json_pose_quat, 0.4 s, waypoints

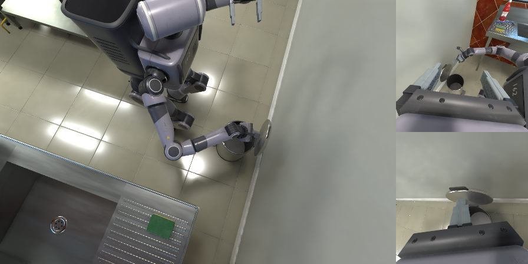R 593 -209 677, 66 37 -65, 26 -93 -26, 0. L 356 91 1078, 39 -79 -47, -92 -38 -11, 94. Camera 387 -614 1742, -8 28 -96, 94 33 1
{"right": {"position": [0.593, -0.209, 0.677], "rotation": [0.175, -0.906, -0.072, -0.380], "gripper": 0.000}, "left": {"position": [0.356, 0.091, 1.078], "rotation": [0.244, 0.698, -0.499, 0.453], "gripper": 0.094}}

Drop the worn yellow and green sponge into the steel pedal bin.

{"right": {"position": [0.558, -0.275, 0.749], "rotation": [0.151, -0.910, -0.063, -0.380], "gripper": 0.015}}
